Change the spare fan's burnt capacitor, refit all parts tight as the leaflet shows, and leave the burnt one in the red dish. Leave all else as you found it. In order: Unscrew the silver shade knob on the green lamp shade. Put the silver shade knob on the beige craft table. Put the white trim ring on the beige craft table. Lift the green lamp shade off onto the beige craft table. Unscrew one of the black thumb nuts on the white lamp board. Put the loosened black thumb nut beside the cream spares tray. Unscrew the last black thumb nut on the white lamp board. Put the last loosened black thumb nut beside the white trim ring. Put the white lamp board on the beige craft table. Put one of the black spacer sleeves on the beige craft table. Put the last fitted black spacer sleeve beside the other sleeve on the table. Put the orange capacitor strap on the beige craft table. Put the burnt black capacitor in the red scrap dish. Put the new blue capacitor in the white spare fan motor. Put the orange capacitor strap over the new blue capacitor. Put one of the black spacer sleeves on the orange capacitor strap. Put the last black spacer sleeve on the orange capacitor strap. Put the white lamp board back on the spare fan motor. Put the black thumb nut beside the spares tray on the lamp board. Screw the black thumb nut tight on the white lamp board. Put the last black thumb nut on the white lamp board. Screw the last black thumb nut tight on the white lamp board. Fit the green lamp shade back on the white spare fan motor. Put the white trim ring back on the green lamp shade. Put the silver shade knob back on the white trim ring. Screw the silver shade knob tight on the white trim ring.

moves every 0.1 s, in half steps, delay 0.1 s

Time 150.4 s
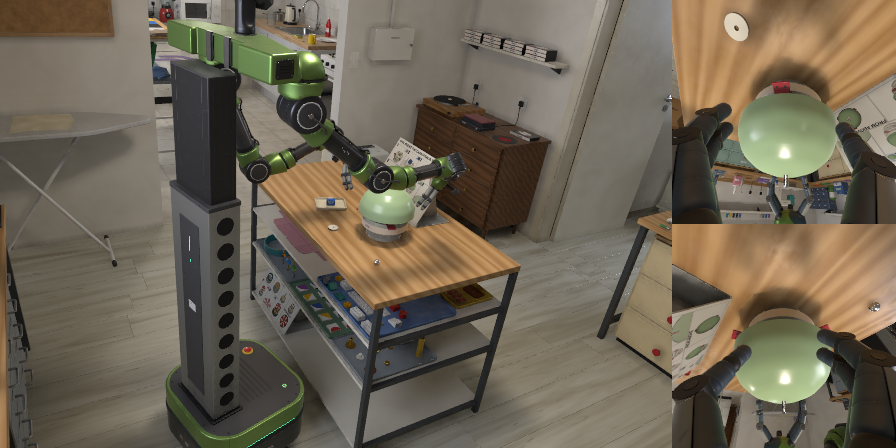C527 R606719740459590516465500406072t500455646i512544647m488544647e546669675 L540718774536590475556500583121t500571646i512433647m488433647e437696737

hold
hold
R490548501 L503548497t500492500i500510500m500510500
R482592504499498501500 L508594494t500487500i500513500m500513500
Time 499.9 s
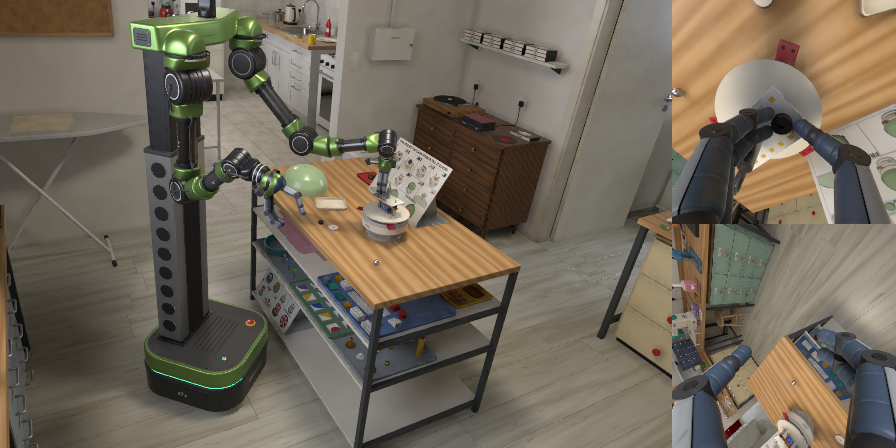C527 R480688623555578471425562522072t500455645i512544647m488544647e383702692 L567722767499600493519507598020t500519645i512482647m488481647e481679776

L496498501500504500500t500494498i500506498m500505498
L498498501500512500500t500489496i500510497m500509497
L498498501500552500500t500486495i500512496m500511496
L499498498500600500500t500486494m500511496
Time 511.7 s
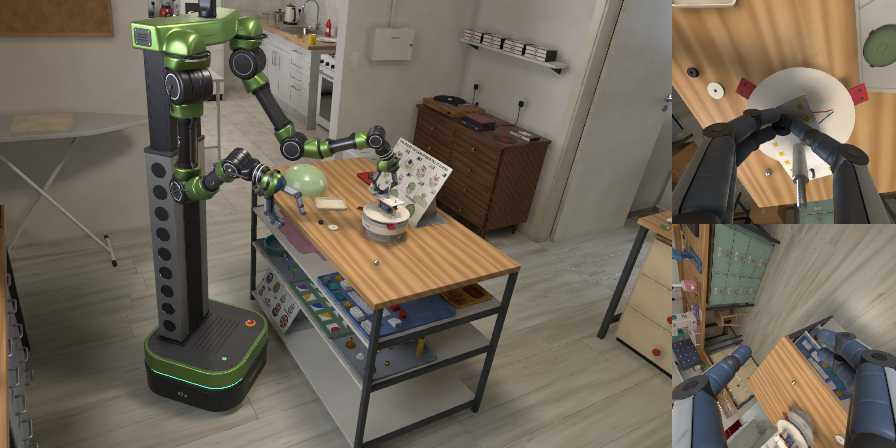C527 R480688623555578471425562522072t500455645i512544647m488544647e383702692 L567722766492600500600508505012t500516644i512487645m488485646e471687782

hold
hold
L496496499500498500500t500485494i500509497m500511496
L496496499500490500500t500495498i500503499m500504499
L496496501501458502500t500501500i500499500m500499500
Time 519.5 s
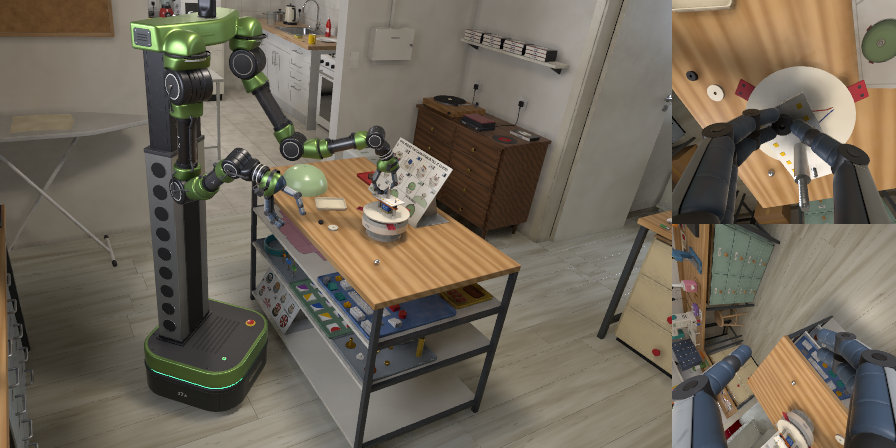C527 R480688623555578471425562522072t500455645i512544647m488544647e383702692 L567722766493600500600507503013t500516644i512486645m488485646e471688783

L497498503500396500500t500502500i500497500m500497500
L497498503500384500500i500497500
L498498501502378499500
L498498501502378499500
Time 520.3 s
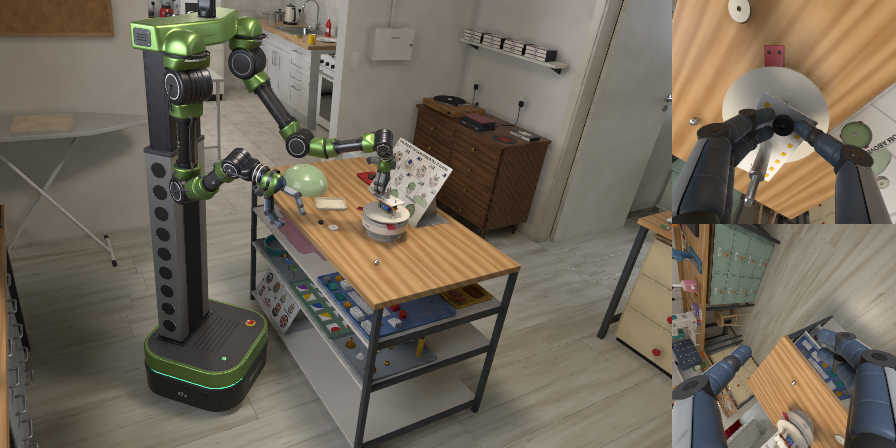C527 R480688623555578471425562522072t500455645i512544647m488544647e383702692 L566722767497600492539508592020t500520644i512482645m488482646e479681777

Lt500501501i500498500m500497500
Lt500502502i500497501
Li500497501
Lt500502501
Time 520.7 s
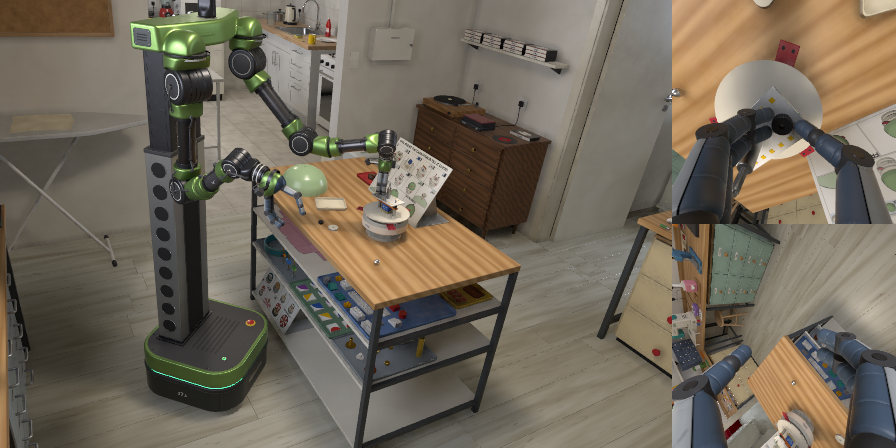C527 R480688623555578471425562522072t500455645i512544647m488544647e383702692 L567722767499600493518507598023t500521644i512481645m488480646e481679776

Lt500497500i500503500m500503500
L498498501500502500500t500495500i500504500m500504500
hold
L498498501500504500500t500496500i500504500m500504500
L496500501500504500500t500498499i500501500m500501500
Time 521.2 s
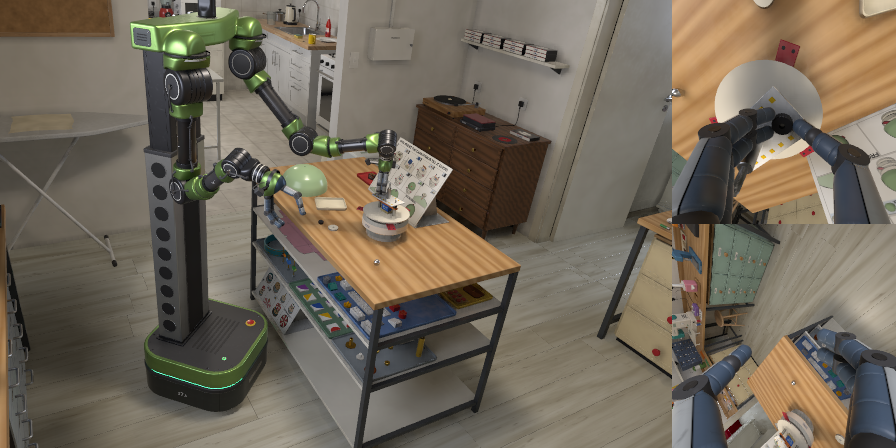C527 R480688623555578471425562522072t500455645i512544647m488544647e383702692 L567722767499600493519507598018t500518645i512482646m488482646e481679776

L496500501500504500500t500488495i500508497m500508497
L498498501500512500500t500480490i500515494m500515494
L498498501500552500500t500479489i500516493m500516493
L499498498500600500500t500480490i500515494m500517493
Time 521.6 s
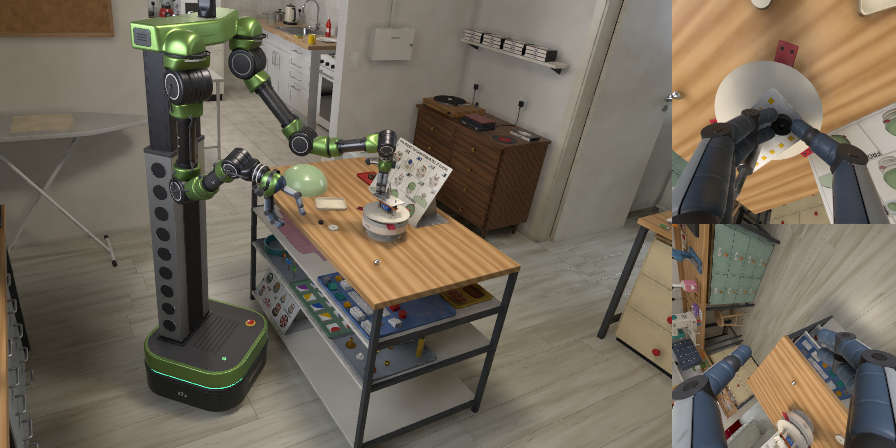C527 R480688623555578471425562522072t500455645i512544647m488544647e383702692 L567722767498600493521507597013t500515644i512485645m488484646e481679776

L499496498500636500500t500480491i500515494m500517493
L499496496499654498500t500479490i500516494m500518493
L497496497499660498500
L497496497499654496500
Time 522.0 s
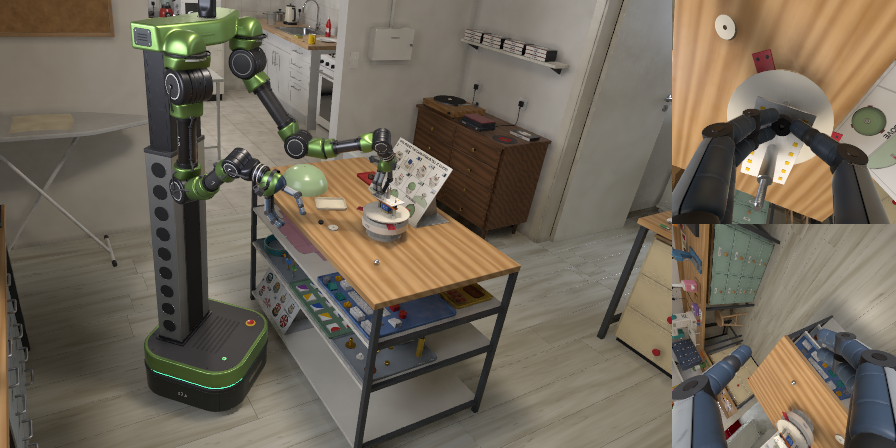C527 R480687623555578471425562522072t500455645i512544647m488544647e383702692 L567722767493600495573509568012t500515644i512486645m488485645e475684779

L497496497499614496500i500513494m500516493
L498496499499568496500
Lt500480491i500512495m500515494
hold
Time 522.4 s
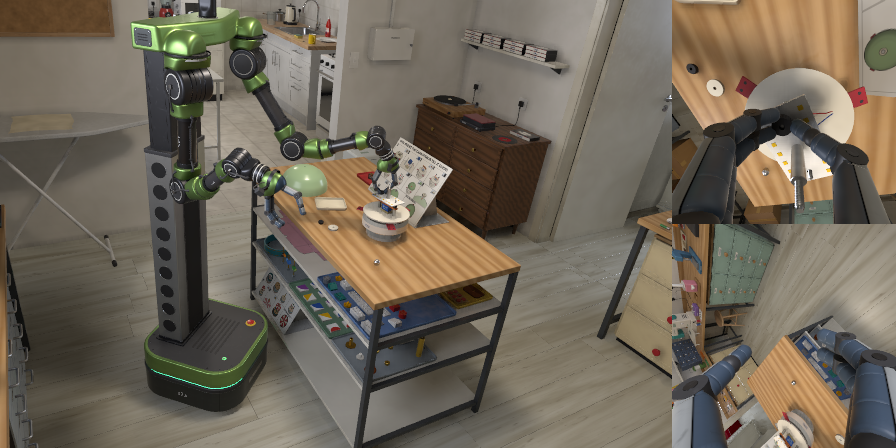C527 R480688623555578471425562522072t500455645i512544647m488544647e383702692 L567722766492600500599508507012t500515644i512487645m488485645e471687782

hold
hold
L496498499500498500500t500485494i500509496m500512496
L496498499500490500500t500495498i500503499m500504499
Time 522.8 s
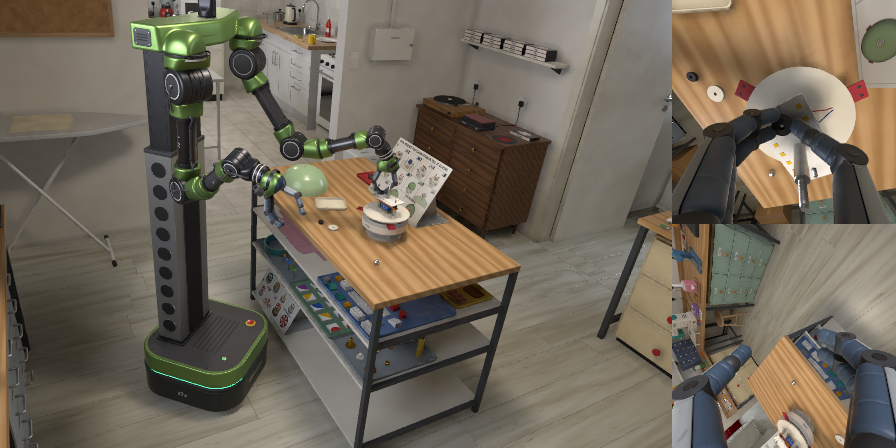C527 R480688623555578471425562522072t500455645i512544647m488544647e383702692 L567722766493600500600507502012t500515644i512487645m488485646e471688783

L494498500500458500500t500501500i500499500m500499500
L494498502500424500500t500502500i500498500m500498500
L496498501500396500500t500502500i500497500m500497500
L497498503500384500500t500501500i500497500m500497500
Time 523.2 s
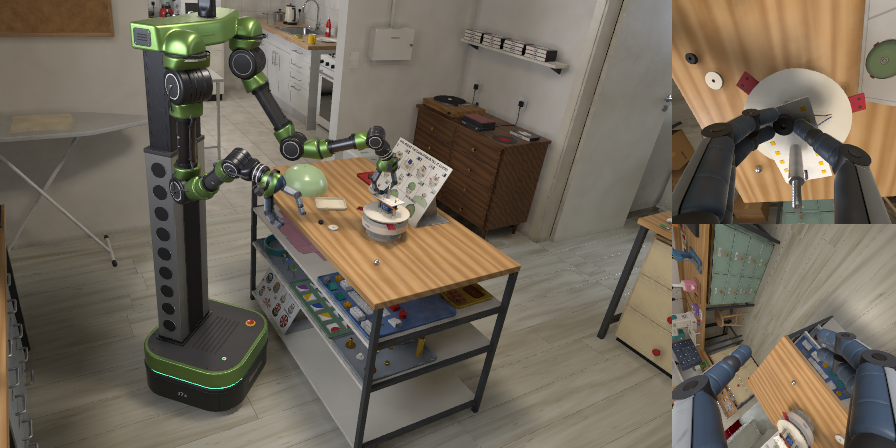C527 R480688623555578471425562522072t500455645i512544647m488544647e383702692 L567722766493600498596508526018t500519645i512485645m488483646e471687782

L499498502502378499500t500500499
L499498502502378499500t500500499
L499498502502376499500
L497496503502382499500
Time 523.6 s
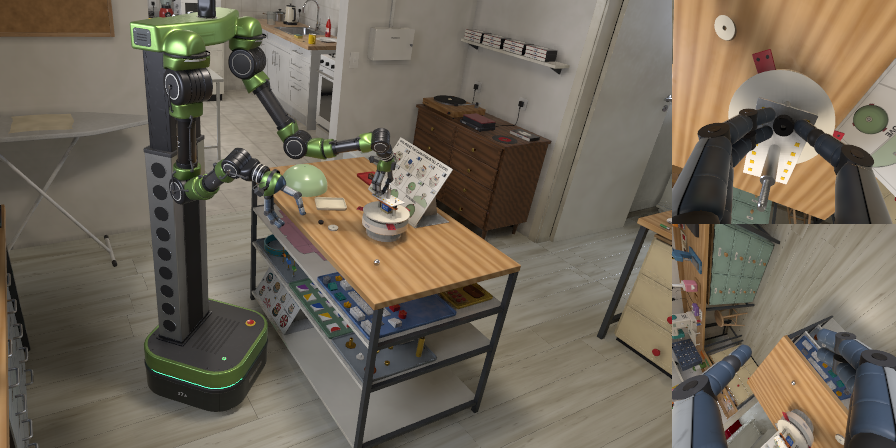C527 R480688623555578471425562522072t500455645i512544647m488544647e383702692 L566722767495600493560508579021t500520644i512483646m488481646e476684778

L499496502502414499500i500498500
L499496502502450499500t500500501
Lt500501501i500497500m500499500
Lt500502501i500498501m500498500
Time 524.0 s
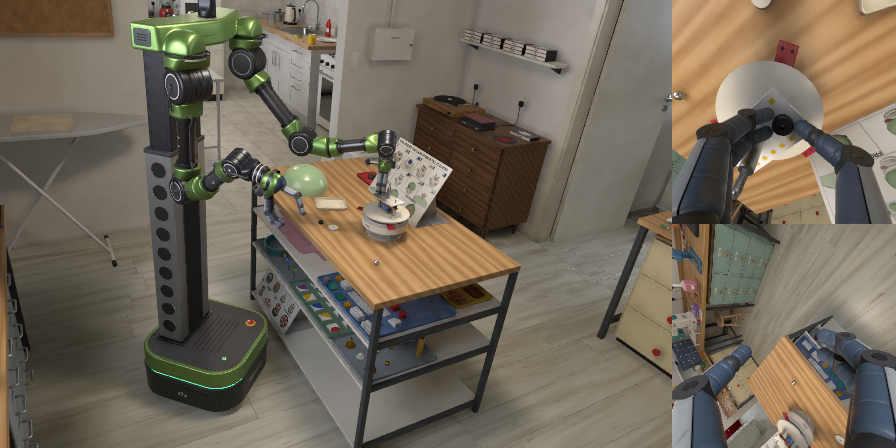C527 R480688623555578471425562522072t500455645i512544647m488544647e383702692 L567722767499600493520507598022t500520644i512481646m488481646e481680776

Lt500502501i500498501
hold
Lt500497500i500503500m500503500
L498500501500502500500t500496500i500505500
Lt500495500m500504500
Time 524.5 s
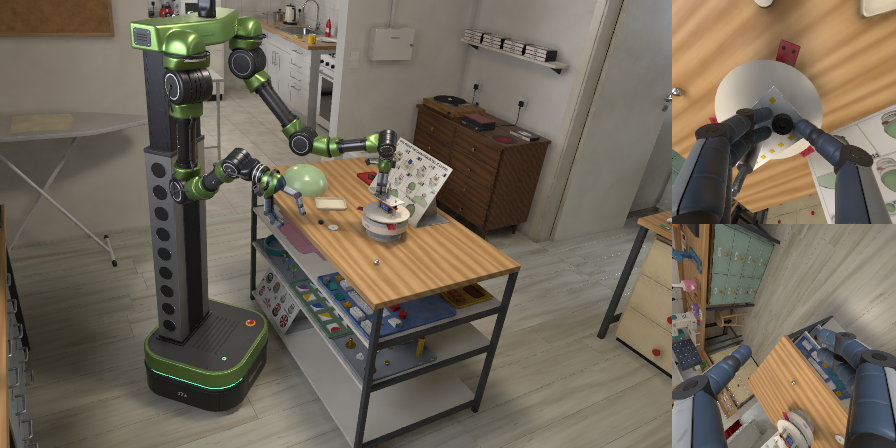C527 R480688623555578471425562522072t500455645i512544647m488544647e383702692 L567722767499600493518507598023t500520645i512480646m488480646e481679776

L496498501500504500500t500496500i500504500m500504500
L496498501500504500500i500503500
L498498501500504500500t500491496i500507497m500505498
L498498501500512500500t500483492i500513495m500512495
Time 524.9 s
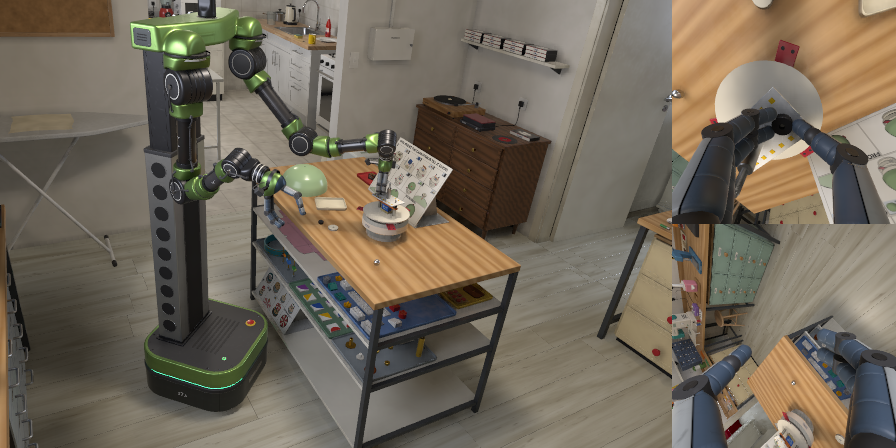C527 R480688623555578471425562522072t500455645i512544647m488544647e383702692 L567722767499600493520507598016t500517645i512484647m488483646e481679776

L498498501500552500500t500480490i500515494m500515494
L500498500500600500500t500482492i500513495m500514495
L499496498500636500500t500482492i500514495m500514495
L498496499499654498500
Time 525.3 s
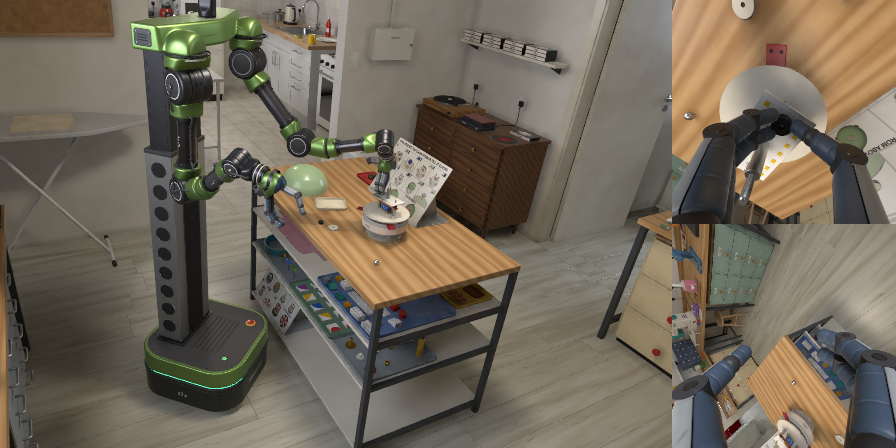C527 R480688623555578471425562522072t500455645i512544647m488544647e383702692 L567723767496600493549508587013t500515644i512486646m488484646e479681777

L498498499499660498500
L498498499499654496500
L498496499499614496500t500482492i500512495m500513495
L496496499499568496500m500512495
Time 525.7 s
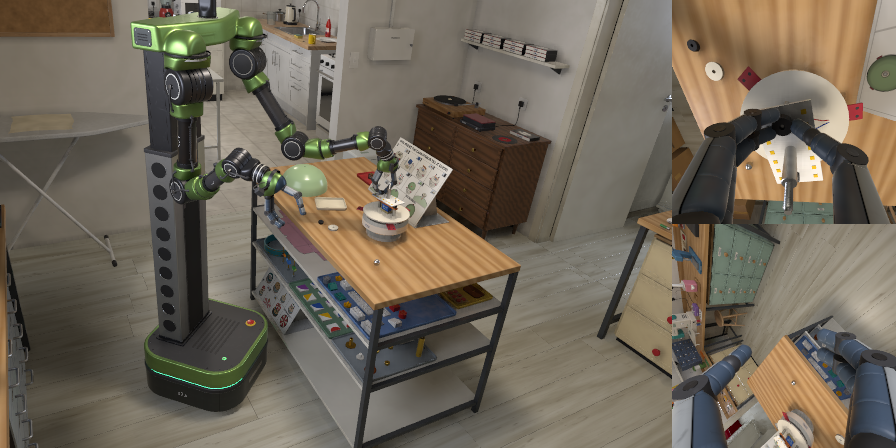C527 R480688623555578471425562522072t500455645i512544647m488544647e383702692 L567723766491600498597509522012t500516644i512487646m488485646e473687781

Lt500483492i500511495
hold
hold
hold
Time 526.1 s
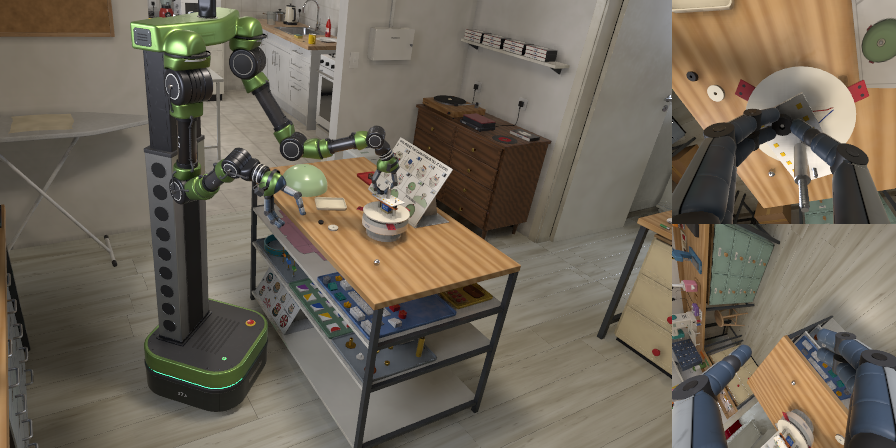C527 R480688623555578471425562522072t500455645i512544647m488544647e383702692 L567722766493600500600507502013t500516644i512487646m488485646e471688783

L496496501500498500500t500487495i500509497m500509497
L496496501500490500500t500495498i500503499m500503499
L496496501500458500500t500501500i500499500m500499500
L494498502500424500500t500502500i500498500m500498500
L494498502500396500500t500503500i500497500m500497500
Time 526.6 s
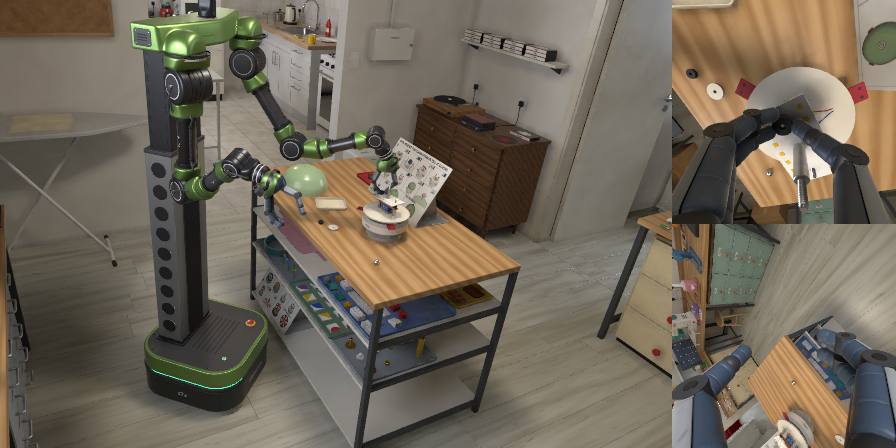C527 R480688623555578471425562522072t500455645i512544647m488544647e383702692 L567722766493600499599507508015t500517645i512486646m488484646e471688782

L497498503500384500500i500497500m500497500
L499498502502378499500
L499498502502378499500
L499498502502376499500i500499500
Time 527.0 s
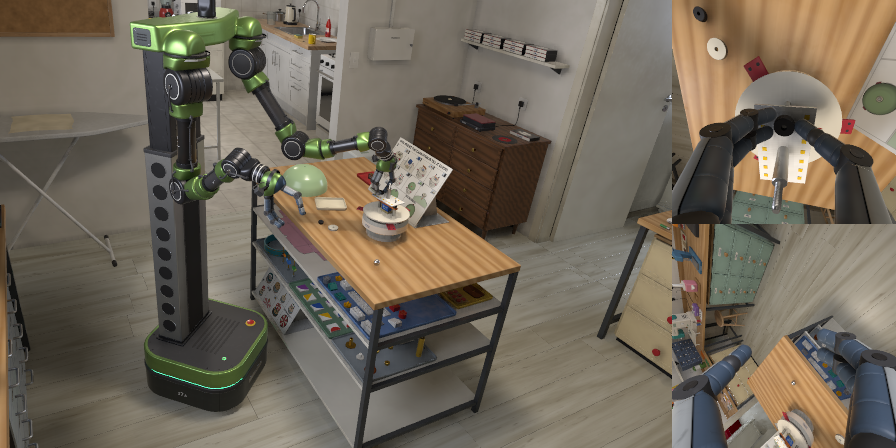C527 R480688623555578471425562522072t500455645i512544647m488544647e383702692 L566722767494600495578508562021t500520645i512483646m488481646e474685779

L499498502502382499500i500497500
L499496502502414499500t500501500m500499500
L499496502502450499500i500497500
Lt500502500m500499500
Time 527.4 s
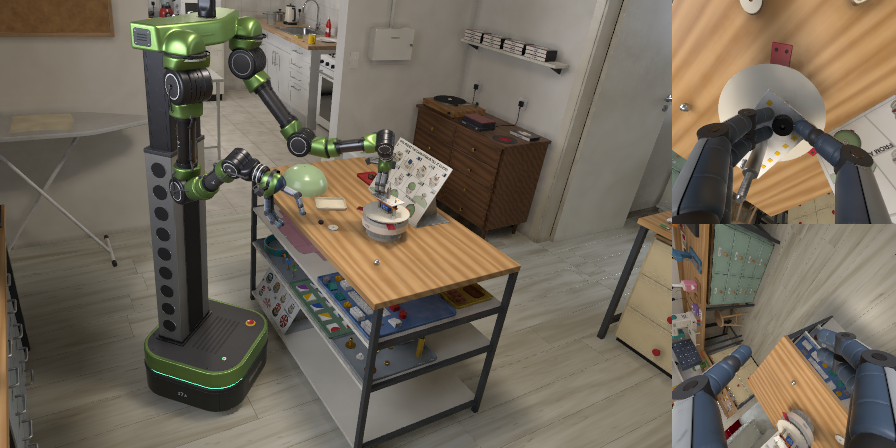C527 R480688623555578471425562522072t500455645i512544647m488544647e383702692 L567722767498600492527508596022t500520645i512481646m488480646e480680777

L498498501t500502501m500499501
hold
hold
L498498501500502500500t500496500i500503501m500504500
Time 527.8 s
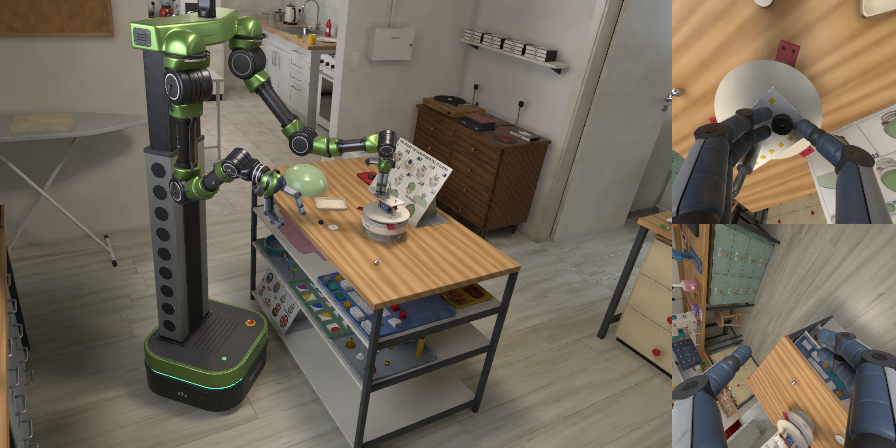C527 R480688623555578471425562522072t500455645i512544647m488544647e383702692 L566722767499600493518507598026t500523645i512479646m488479647e481679776

Lt500495500i500504501m500506500
L498498501500504500500t500495500
L498500501500504500500t500499500i500501500m500501500
L496500501500504500500t500494498i500505498m500506498
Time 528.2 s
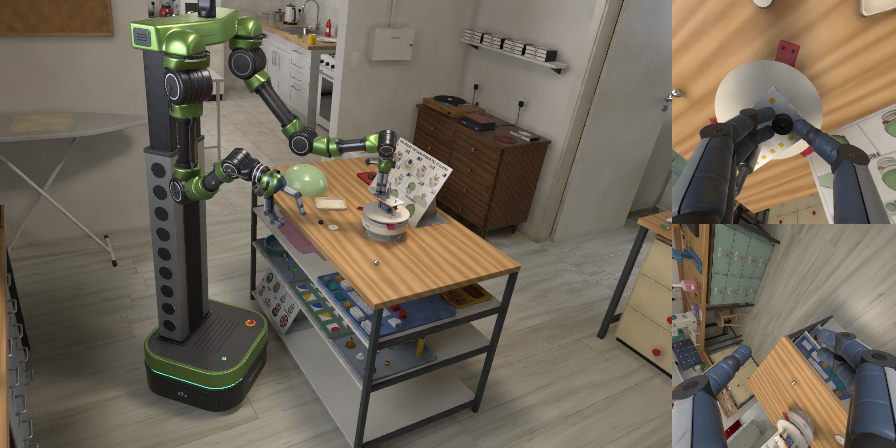C527 R480688623555578471425562522072t500455645i512544647m488544647e383702692 L567722767499600493519507598018t500518646i512482647m488483647e481679776

L496498501500512500500t500489495i500509496m500510496
L498498501500552500500t500492497i500507498m500507498
L500498500500600500500t500491497m500508497
L499498498500636500500t500489496i500507498m500510497
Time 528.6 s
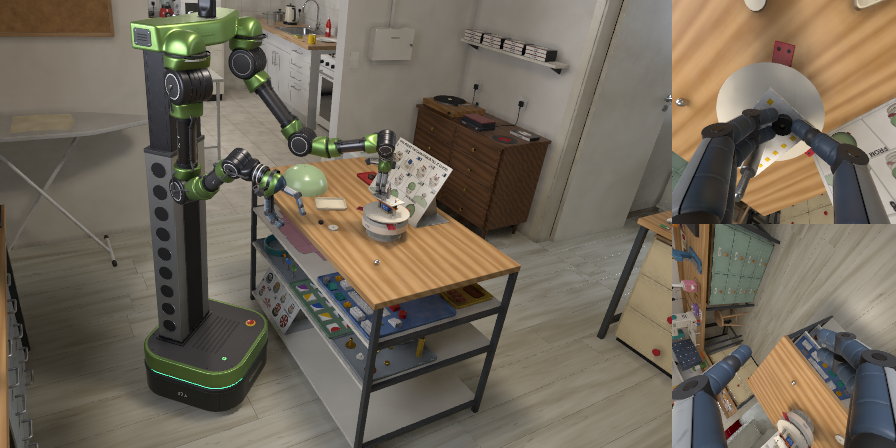C527 R480688623555578471425562522072t500455645i512544647m488544647e383702692 L567722767497600493533508594014t500517644i512485646m488485646e480680776

L498498499500654500500t500487495i500509497m500511496
L498498499499660498500t500485494i500510496m500512495
L498498499499654496500t500483493m500513495
L498496499499614496500i500510496
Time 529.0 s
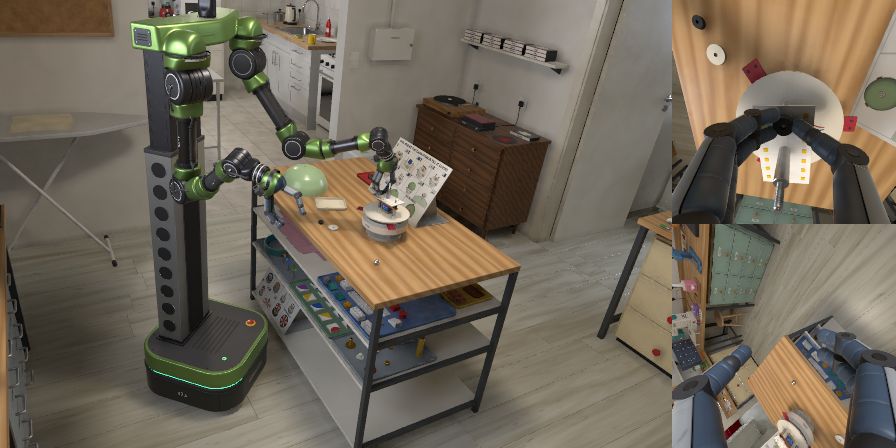C527 R480688623555578471425562522072t500455645i512544647m488544647e383702692 L567722766492600497591509540013t500517645i512487645m488486646e474686780

hold
Li500509496
hold
hold
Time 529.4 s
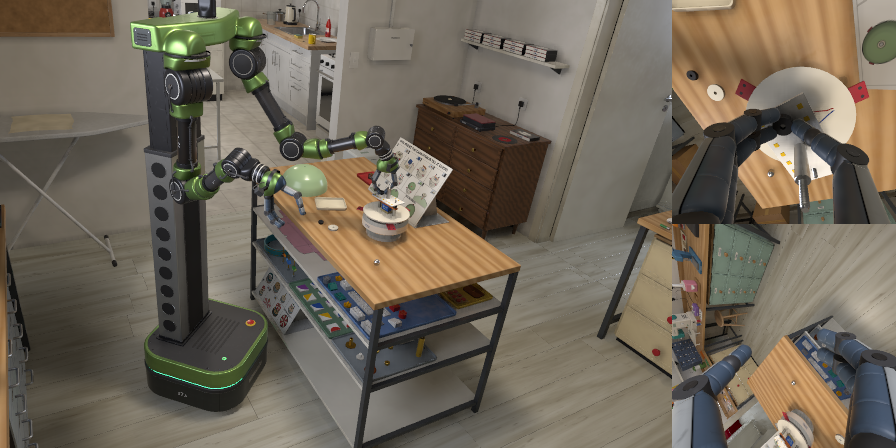C527 R480688623555578471425562522072t500455645i512544647m488544647e383702692 L567722766493600500600507503013t500516645i512487645m488486646e471688782

hold
Lt500488496i500507498m500509497
L496498501500490500500t500496499i500502499m500503499
L496498501500460500500t500501500i500499500m500499500
L496498501500424500500t500502500i500498500m500498500
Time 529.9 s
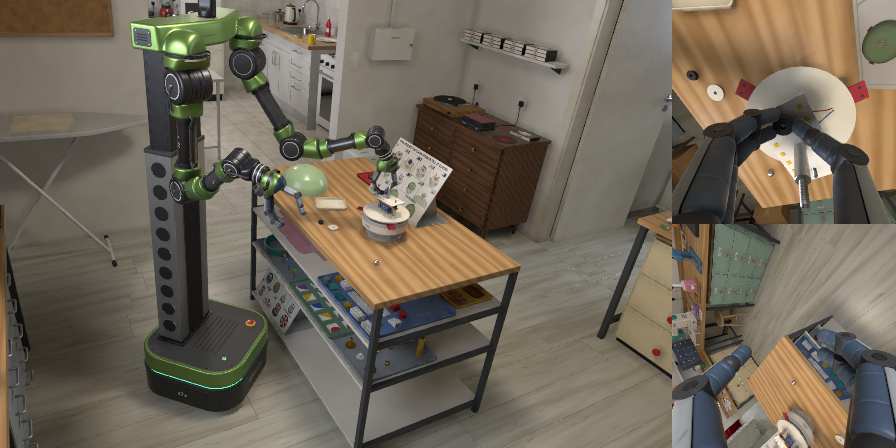C527 R480688623555578471425562522072t500455645i512544647m488544647e383702692 L567722766493600500600507505014t500517645i512486646m488485646e471688783

L497498503500396500500t500503500i500497500m500497500
L497498503500382500500i500496500m500497500
L499498502502378499500t500502500m500497500
L499498502502378499500t500501499
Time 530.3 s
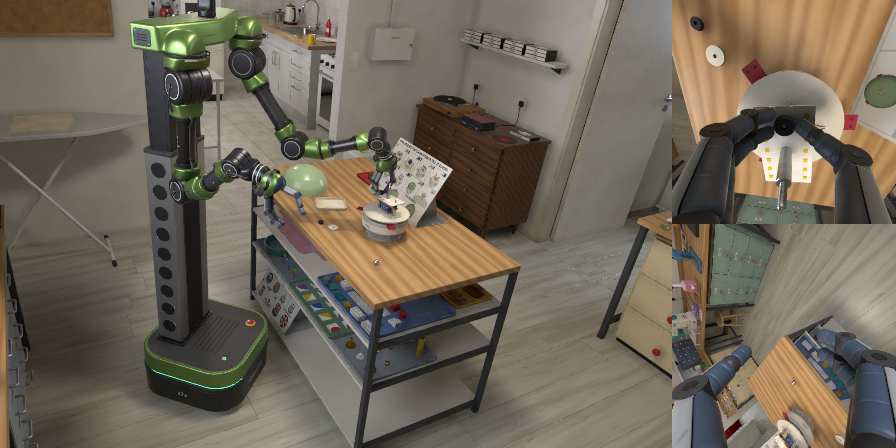C527 R480688623555578471425562522072t500455645i512544647m488544647e383702692 L566722766493600495583508555021t500521645i512483646m488482646e473686780

L499498502502378499500t500501499
L499498502502384499500i500499500m500498500
L499496502502414499500i500498500
L499498502502450499500t500500501
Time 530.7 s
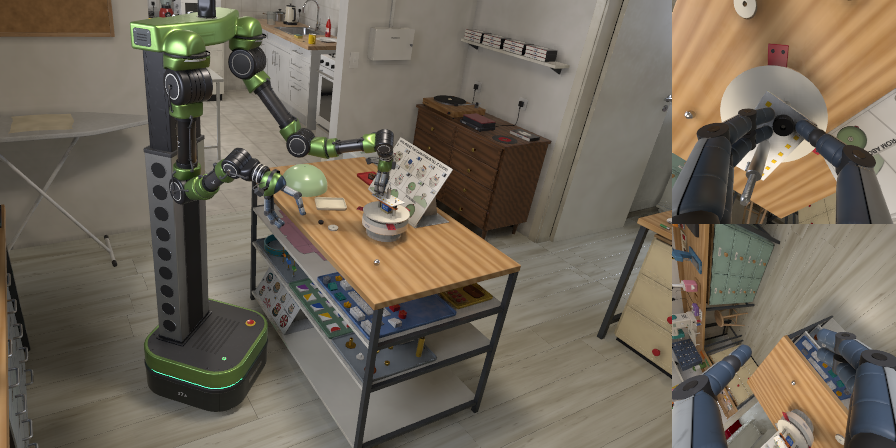C527 R480688623555578471425562522072t500455645i512544647m488544647e383702692 L566722767497600493533508594024t500522644i512482646m488480646e479681777

Li500498501m500499500
L498498501t500501501i500498501m500499500
hold
hold
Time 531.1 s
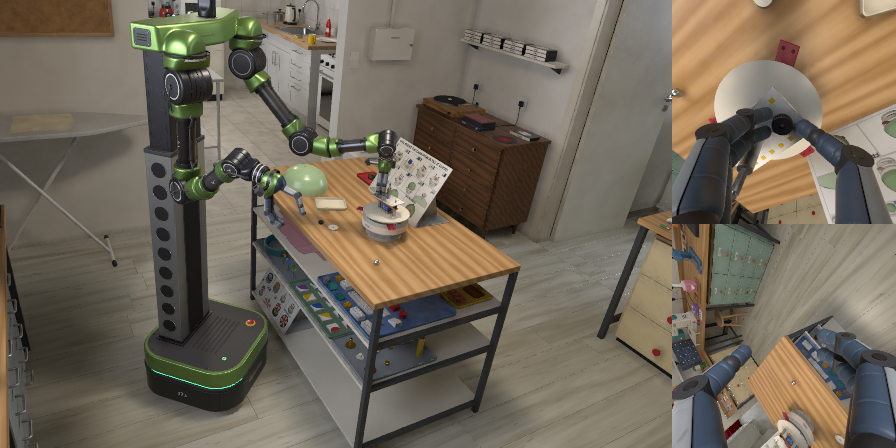C527 R480688623555578471425562522072t500455645i512544647m488544647e383702692 L566722767499600493519507598026t500522645i512479647m488479647e481679776

Lt500497500i500504500m500504500
L498498501500502500500t500496500i500505500m500505500
Lt500496500i500505500m500505500
L498498501500504500500t500496500i500504500m500504500
L498498501500504500500t500497499i500503499m500503499
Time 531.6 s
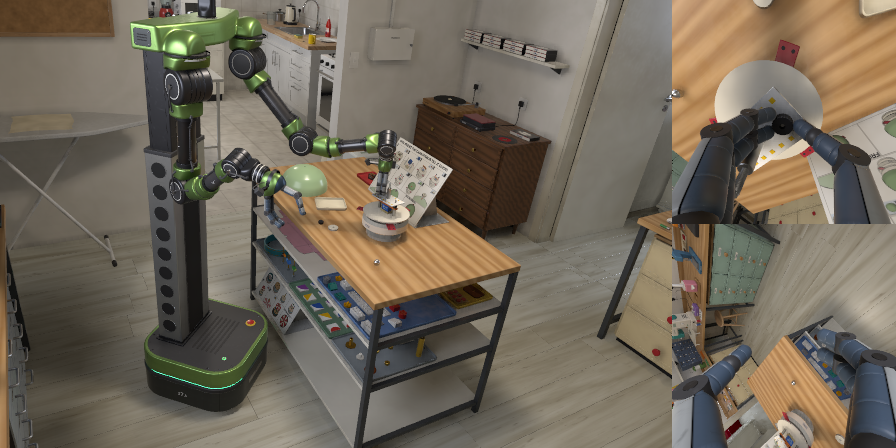C527 R480688623555578471425562522072t500455645i512544647m488544647e383702692 L567722767499600493519507598018t500519645i512483647m488483647e481679776

L498498501500514500500t500488495i500509496m500509496
L498500501500554500500t500481491i500515494m500516494
L498498501498600501500t500480491i500515494m500516494
L498498501498636501500i500515494
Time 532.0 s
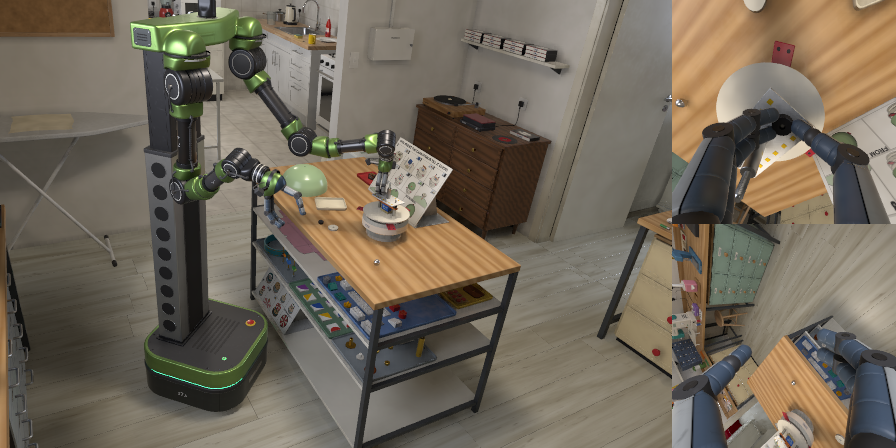C527 R480688623555578471425562522072t500455645i512544647m488544647e383702692 L567723767497600493534507594013t500516644i512486645m488486646e480680776

L498498499499652498500m500515494
L498498499499660498500i500513495
L498498499499654496500m500514494
L498498499499614496500
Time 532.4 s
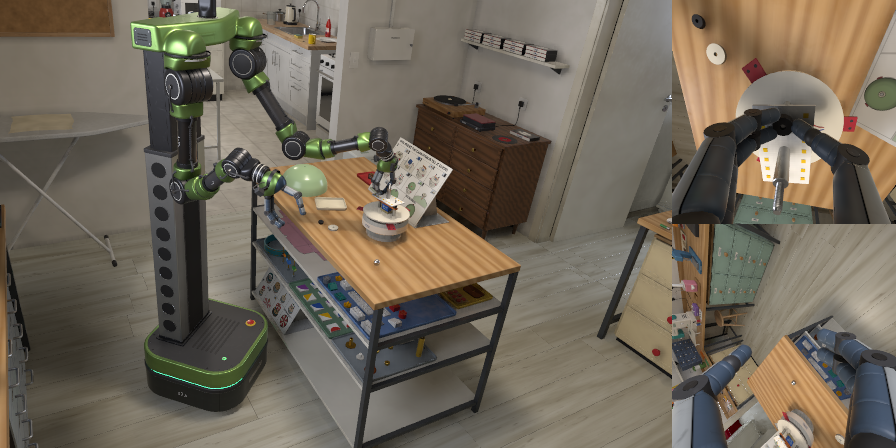C527 R480688623555578471425562522072t500455645i512544647m488544647e383702692 L567723766492600497591509540012t500516644i512487645m488486646e474686780

hold
L496498501499528496500t500482492i500512495m500513495
L496498501t500483493
hold
